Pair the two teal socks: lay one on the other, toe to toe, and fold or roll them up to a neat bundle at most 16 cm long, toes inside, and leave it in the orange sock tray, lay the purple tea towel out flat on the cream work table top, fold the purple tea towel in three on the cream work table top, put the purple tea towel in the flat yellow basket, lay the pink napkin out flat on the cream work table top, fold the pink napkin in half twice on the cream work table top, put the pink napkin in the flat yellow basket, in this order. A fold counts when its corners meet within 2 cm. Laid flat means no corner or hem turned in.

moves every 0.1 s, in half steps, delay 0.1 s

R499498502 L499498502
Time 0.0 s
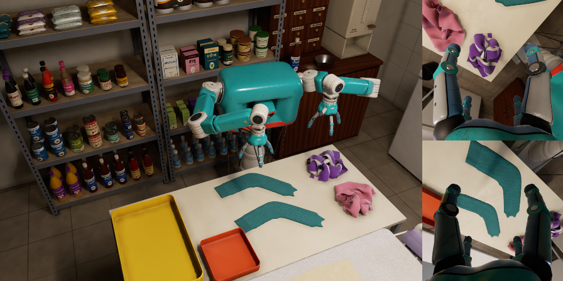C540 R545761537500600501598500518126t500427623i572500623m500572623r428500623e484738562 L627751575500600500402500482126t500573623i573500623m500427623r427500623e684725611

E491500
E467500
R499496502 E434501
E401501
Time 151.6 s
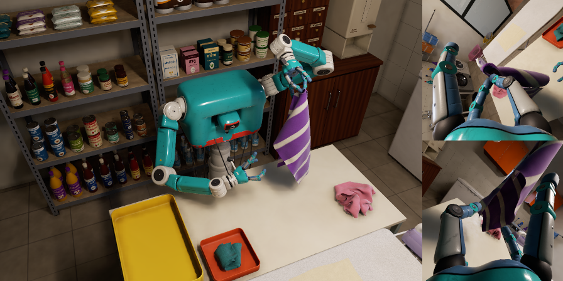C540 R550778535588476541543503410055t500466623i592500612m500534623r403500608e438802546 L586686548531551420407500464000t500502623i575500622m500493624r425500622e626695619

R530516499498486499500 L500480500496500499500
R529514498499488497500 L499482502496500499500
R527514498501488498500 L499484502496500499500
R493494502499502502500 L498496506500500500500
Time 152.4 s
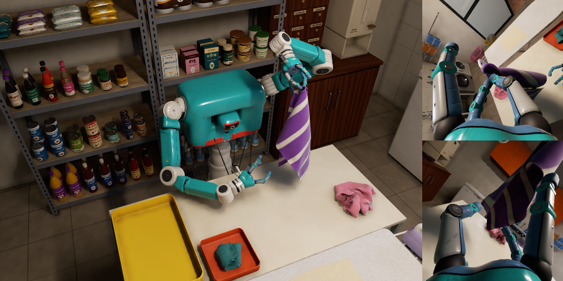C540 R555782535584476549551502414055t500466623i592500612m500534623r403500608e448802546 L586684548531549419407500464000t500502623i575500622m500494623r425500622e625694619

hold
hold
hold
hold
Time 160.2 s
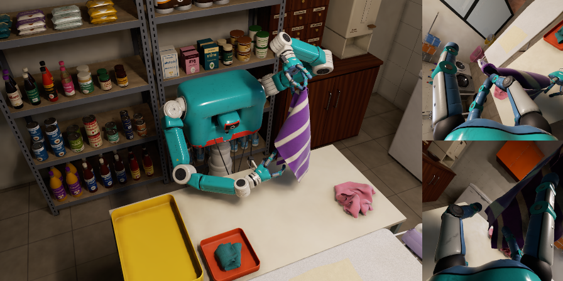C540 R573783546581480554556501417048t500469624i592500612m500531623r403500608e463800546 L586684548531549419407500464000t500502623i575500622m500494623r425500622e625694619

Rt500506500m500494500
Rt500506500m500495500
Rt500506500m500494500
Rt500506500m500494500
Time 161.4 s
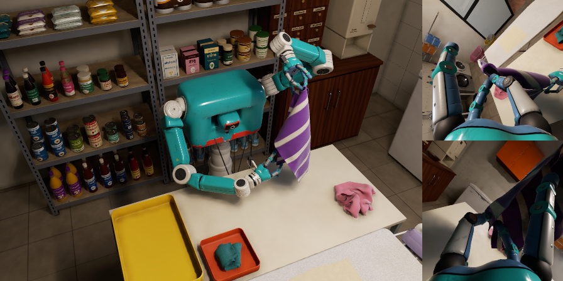C540 R573783546581480554556501417007t500492623i592500612m500512624r403500608e463800546 L586684548531549419407500464000t500502623i575500622m500494623r425500622e625694619

Rt500505500m500494500
Rt500504500m500495500
Rt500505500m500494500
Rt500506499m500492501
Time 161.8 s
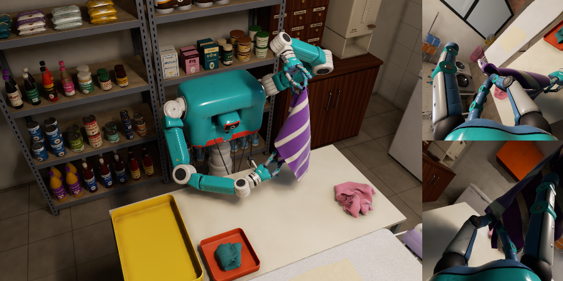C540 R573783546581480554556501417000t500495625i592500612m500509625r403500608e463800546 L586684548531549419407500464000t500502623i575500622m500494623r425500622e625694619

Rm500491500
Rt500510495m500485494r501500501
Rt500520487i502500498m500470479r504500503
Rt500529477i499500501m500459463r505500504
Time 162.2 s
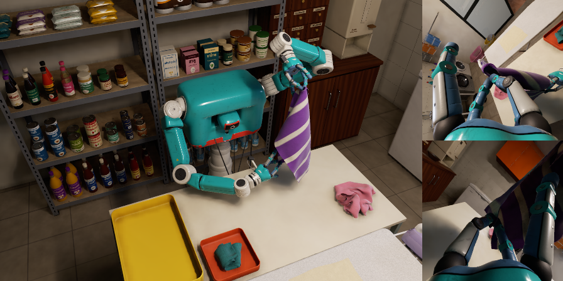C540 R573783546581480554556501417000t500496625i592500612m500507627r404500608e463800546 L586684548531549419407500464000t500502623i575500622m500494623r425500622e625694619

Rt500531474i497500503m500457458r505500504
Rt500530475i496500503m500458460r505500504
Ri496500503m500459460r505500504
Ri496500503r506500504
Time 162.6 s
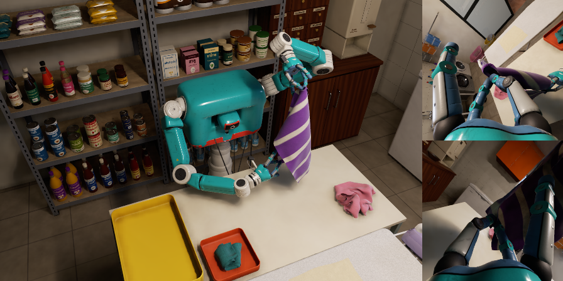C540 R573783546581480554556501417000t500497624i588500616m500505626r411500614e463800546 L586684548531549419407500464000t500502623i575500622m500494623r425500622e625694619

Rr506500504
Rr506500504
Rr506500503
Rr506500503
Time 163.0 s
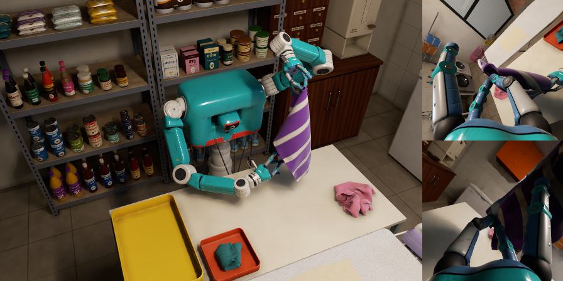C540 R573783546581480554556501417000t500498624i585500618m500505626r417500618e463800546 L586684548531549419407500464000t500502623i575500622m500494623r425500622e625694619

Rr505500503
Rr505500502
R496494500499500502500 L503498503
R488492497497502503500 L507500503501498503500
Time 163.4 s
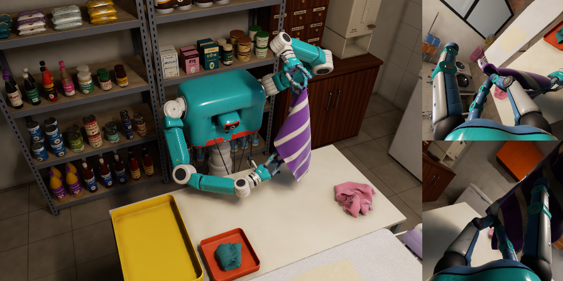C540 R572783546581480554556501417000t500498624i585500618m500505626r424500622e463799546 L586684548531549419407500464000t500502623i575500622m500494623r425500622e625695619

R482488491495506507500 L514504503500496506500
R474484485494508509500 L517510505501496509500
R470480484492510510500 L522512504502496507500
R469478481492510510500 L522510504502496507500
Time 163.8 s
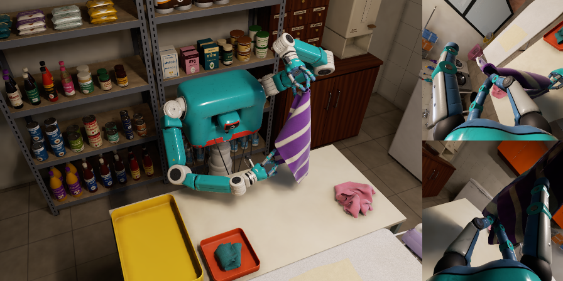C540 R568781543585487550551500414000t500497624i585500618m500505626r425500622e455797542 L590687549531551420408496461000t500502623i575500622m500494623r425500622e628697620

R467478480492510510500 L520512504503494510500
R468478479494510510500 L523514502503494510500
R468476479494510510500 L523514501501496509500t500478483
R469474481492510510500 L523516501501496509500
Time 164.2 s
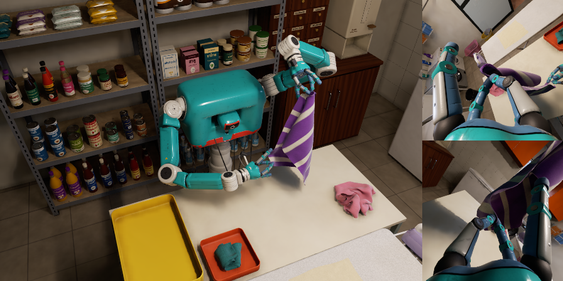C540 R562778538589496545545500411000t500497624i585500618m500505626r425500622e448793539 L595690549531555422410491458000t500502623i575500622m500494623r425500622e630699621

R468474479492510510500 L523516501502494512500
R468474477491510512500 L523518501502494512500
R468474477491510512500e457444479 L522518498501494513500
R468472479489512511500 L522520498500494515500
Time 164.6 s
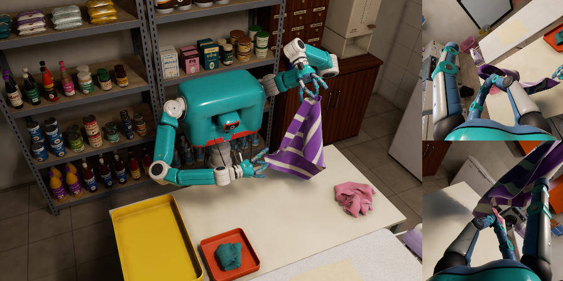C540 R555773533592506538538497408000t500497624i585500618m500505626r425500622e438784534 L600695548529558424412484455000t500502623i575500622m500494623r425500622e634702623

R466468476489512513500 L522520500500494517500
R467466474489510513500 L522522500500494515500
R468464472489510513500 L522522498500494517500
R467466474490512513500 L522524498500494517500
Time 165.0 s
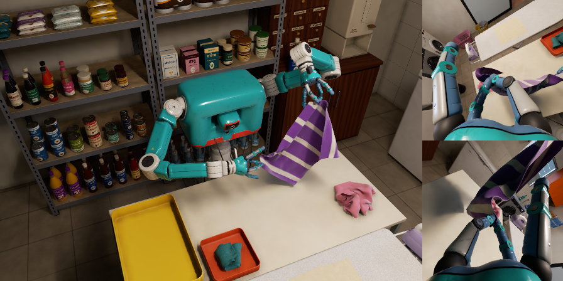C540 R547766527594519528530492405000t500497624i585500618m500505626r425500622e428768530 L605701547524562425418472450000t500502623i575500622m500493623r425500622e639707626

R467464474489512513500 L520524497500492517500
R467462474489512513500 L519524497502492518500
R470462477489512513500 L519524495502494516500
R474460479489512513500 L519526495500494515500
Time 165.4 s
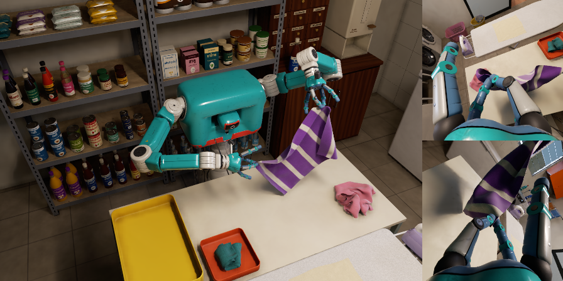C540 R540759521594530517522487403000t500497624i585500618m500505626r425500622e421755530 L610707546520566427425463446000t500502623i575500622m500493623r425500622e642711628

R478462480489510513500 L517526496500494515500
R481462482488510515500 L515526495500494515500
R484464481488510515500 L513526494501494513500
R486462481486508514500 L513526494502494512500
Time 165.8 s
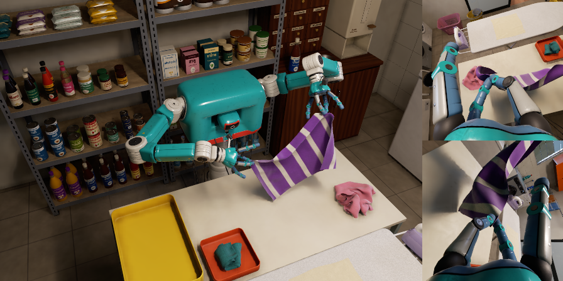C540 R536752516591540507516480403000t500497624i585500618m500505626r425500622e418743531 L613714544516568428432455442000t500502623i575500622m500493623r425500622e644715630

R485462483486506514500 L513526494502494512500
R487460484485506516500 L513528494504496512500
R489460485487508516500 L512530496504496512500
R489460485488508515500 L513528494502494512500
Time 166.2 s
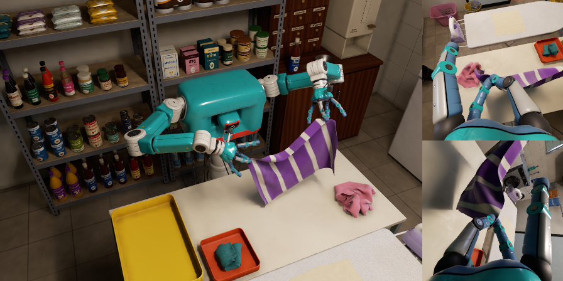C540 R533746512587550499514473405000t500497624i585500618m500505626r425500622e419736531 L616720543513571430438451439000t500502623i575500622m500493623r425500622e646718630

R491460486486508514500 L511528494503494510500
R493460486485506516500 L511528494503494510500
R494460487488506515500e515458506 L511530494502496512500
R496460488488506515500 L509528495502496512500
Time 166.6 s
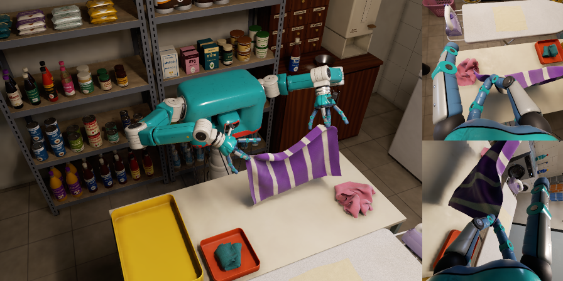C540 R532738508580558489513465407000t500497624i585500618m500505626r425500622e421728532 L618727541510573432444448435000t500502623i575500622m500493623r425500622e647721631

R497464490489506511500 L506520496501496509500
R500474494493504508500 L503514499502496505500
R499484497494504504500 L502508501501498503500
hold
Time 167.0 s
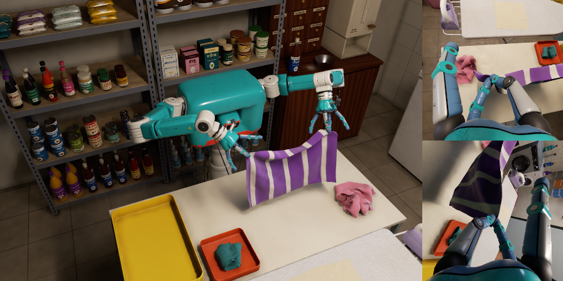C540 R531732506575563483512460409000t500497624i585500618m500505626r425500622e424721533 L619732540508574434449446433000t500502623i575500622m500493623r425500622e648724632

R499496502500500500500 L499496502
hold
hold
hold
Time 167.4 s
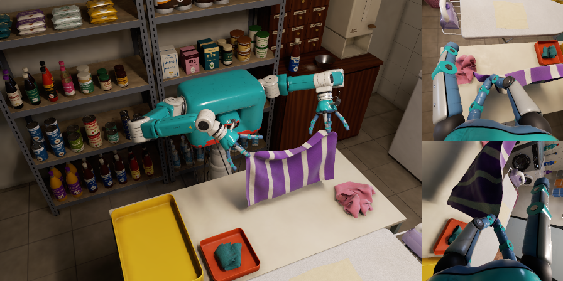C540 R531732506575564482512460409000t500497624i585500618m500505626r425500622e424720533 L620733540507574433449445433000t500502623i575500622m500493623r425500622e648724632

hold
hold
hold
hold
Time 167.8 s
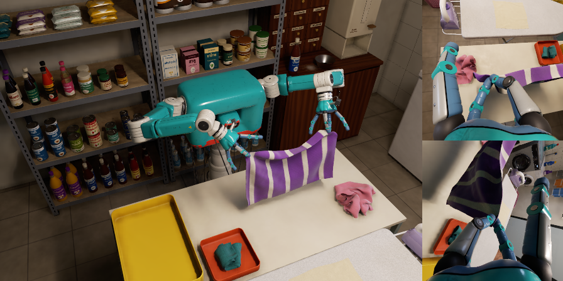C540 R531732506575564482512460409000t500497624i585500618m500505626r425500622e424720533 L620733540507574433449445433000t500502623i575500622m500493623r425500622e648724632

hold
hold
hold
hold
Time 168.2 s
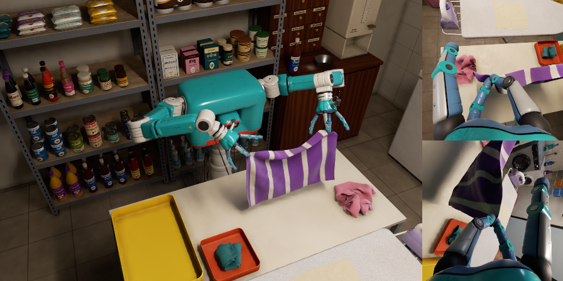C540 R531732506575564482512460409000t500497624i585500618m500505626r425500622e424720533 L620733540507574433449445433000t500502623i575500622m500493623r425500622e648724632

R502498490497500501500 L504498489
R505500476 L510500476
R509502461495500502500 L515502463500498500500
R510502452495500502500 L518504455
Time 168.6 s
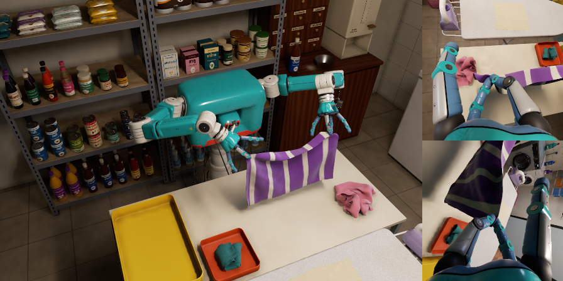C540 R532733502575564481513459410000t500497624i585500618m500504626r425500622e426721532 L621733536507574433449445433000t500502623i575500622m500493623r425500622e648725630

R511506451494502504500 L516506455501498498500
R510508452492502503500 L515506456
R511508457492500503500 L514506458499498497500
R510508459493500502500 L514508460
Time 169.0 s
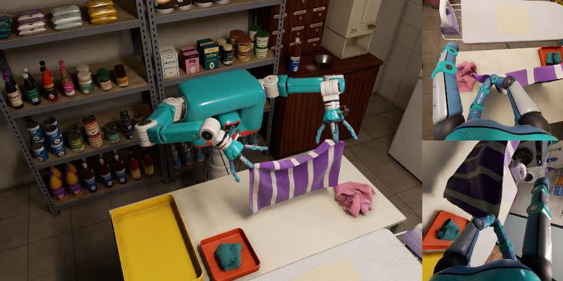C540 R534735491573565478513455412000t500497624i585500618m500504626r425500622e432723530 L625735526509575434450446432000t500502623i575500622m500493623r425500622e646726622

R508510462493502502500 L512512464
R506512468492502503500 L511514468500498500500
R506514474494502504500 L510514474501496498500
R504514478494500504500e513500499 L508514480
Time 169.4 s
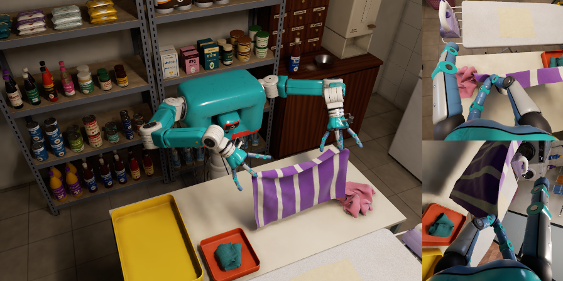C540 R536738483571566474514451414000t500497624i585500618m500504626r425500622e437725529 L627739518510575434450447431000t500502623i575500622m500493623r425500622e643728616

R503516482492500503500 L504516484499498497500e497502492
R503516488492500503500 L504518489
R501518496495502502500 L501516496
R500520500 L500520500
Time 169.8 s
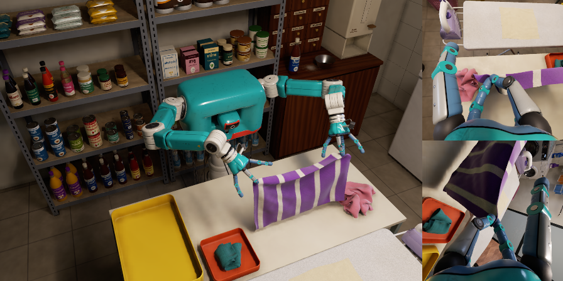C540 R537743479569566471515448416000t500497624i585500618m500505626r425500622e439725528 L629743514512574434451447431000t500502623i575500622m500493623r425500622e642729614

R497520501497500501500 L499522502
R499522504 L499526504
R498526506 L498526506
R497528507 L499528508500498500500
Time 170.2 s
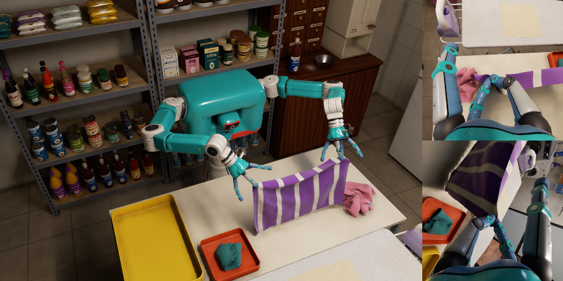C540 R537749479569566470515447417000t500497624i585500618m500505626r425500622e437728528 L629749515512574434451447431000t500502623i575500622m500493623r425500622e643732615

R497528507 L497528507
R497528507 L495526507
R496528509500496504500 L497526507504500500500
R496526509498490510500 L496524509508500501500
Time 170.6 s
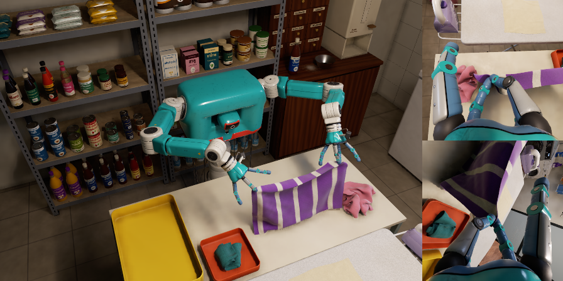C540 R537755480568567470516447417000t500497624i585500618m500505626r425500622e436730528 L628755516513575435451447430000t500502623i575500622m500493623r425500622e644734616

R497524514496488511500 L495524513507500503500
R496524516496488511500 L492524516507500503500
R493524519497490512500 L490522520510500502500
R491524522497490512500 L489522522510500502500
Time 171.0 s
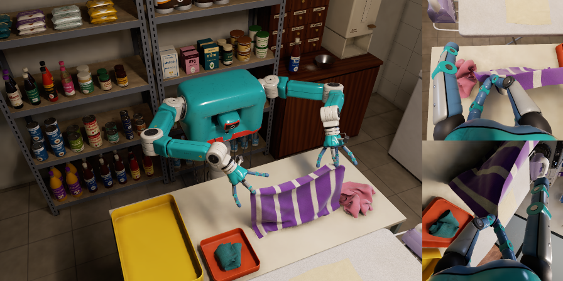C540 R536761483565572475527447420000t500497624i585500618m500505626r425500622e436732527 L627761518512579440452451427000t500502623i575500622m500493623r425500622e645736617

R489524523495488513500 L490522524508498501500
R500494500501502498500 L499496502500500500500
hold
hold
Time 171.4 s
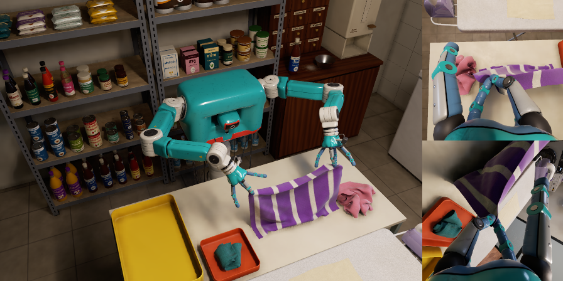C540 R535763484563573476530448420000t500498624i585500618m500505626r425500622e436733527 L626763520511580442452453426000t500502623i575500622m500493623r425500622e645736617

hold
hold
hold
hold
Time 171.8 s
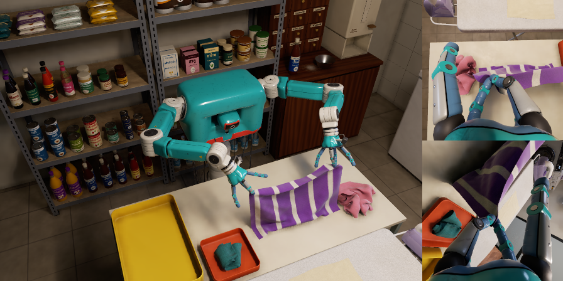C540 R535763484563573476530448420000t500498624i585500618m500505626r425500622e436733527 L626763520511580442452453426000t500502623i575500622m500493623r425500622e645736617

R499496502
hold
hold
hold
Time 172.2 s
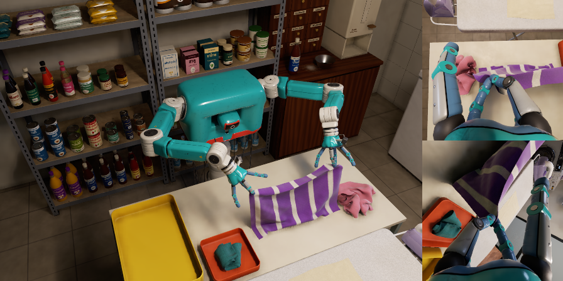C540 R535763484563573476530448420000t500498624i585500618m500505626r425500622e436733527 L626763520511580442452453426000t500502623i575500622m500493623r425500622e645736617

hold
hold
hold
hold
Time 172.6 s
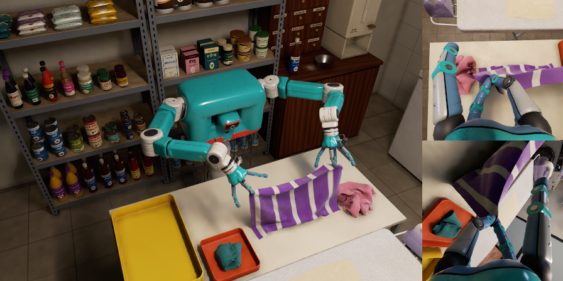C540 R535763484563573476530448420000t500498624i585500618m500505626r425500622e436733527 L626763520511580442452453426000t500502623i575500622m500493623r425500622e645736617

hold
R500484500 L500484500498500499500
R501470496501502498500 L503472499
R505456493500504496500 L504458495496500499500
R504450491500506494500 L504452489494500498500
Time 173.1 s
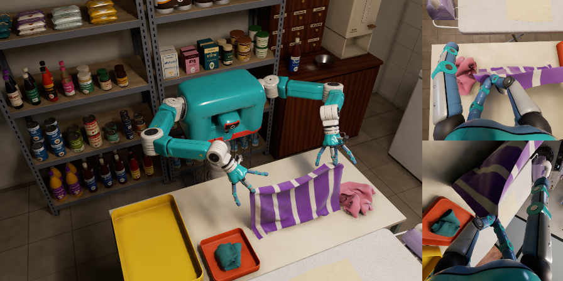C540 R536759483564573475529447420000t500497624i585500618m500505626r425500622e436732527 L627759519512580441452452426000t500502623i575500622m500493623r425500622e645735617

R504448489502506494500 L506450485
R504448484502506494500 L507452483496500499500
R505452481500506494500 L509456482494500500500
R505456481501506492500 L510460480494500500500
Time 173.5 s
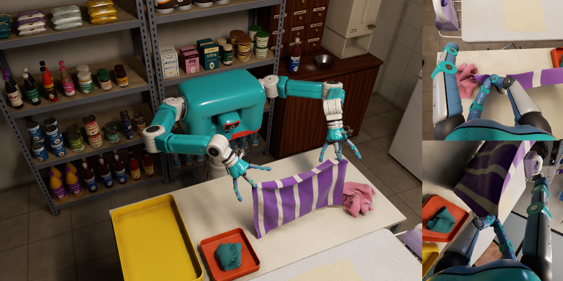C540 R537749480566570473523447418000t500497624i585500618m500505626r425500622e439728528 L628749515512578438451450428000t500502623i575500622m500493623r425500622e643732614

R507464481501506492500 L510464480494500498500
R509470478500506494500 L509468478493500497500
R510474476498508495500 L510474476491500496500
R510478474495508496500e519490501 L510478476488500497500
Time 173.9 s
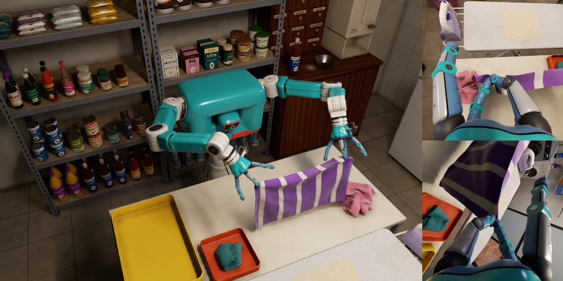C540 R539742475568567471516447417000t500497624i585500618m500505626r425500622e443727528 L631743510513574434451447431000t500502623i575500622m500493623r425500622e640729611

R510482469491506494500 L513482473486500497500
R513484467490506494500 L514484469486500497500
R517488464491506496500 L516486465486500497500
R517486462489508496500 L517486462484500496500
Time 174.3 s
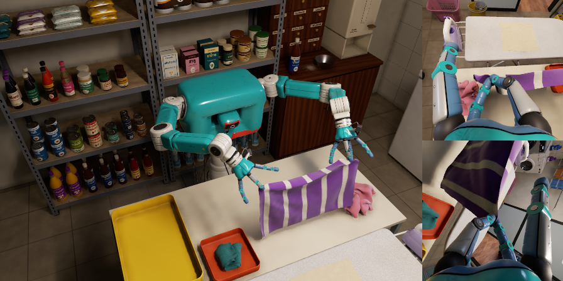C540 R542739468569563464510442420000t500497624i585500618m500505626r425500622e447726528 L633739503514568428450442436000t500502623i575500622m500493623r425500622e638729608

R515486463489508496500 L515488461484500498500
R514488465491506496500 L513492462486500497500
R512492470493504497500 L510494469488500497500
R507496477494504498500 L508496480492500499500
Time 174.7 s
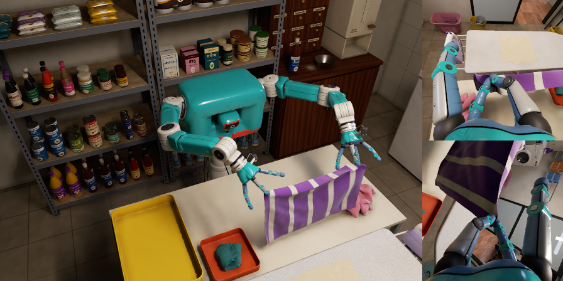C540 R545737458569558456505436424000t500497624i585500618m500505626r425500622e457726528 L637738493516559421448436443000t500502623i575500622m500493623r425500622e635731603

R502496490 L504496491
hold
hold
hold
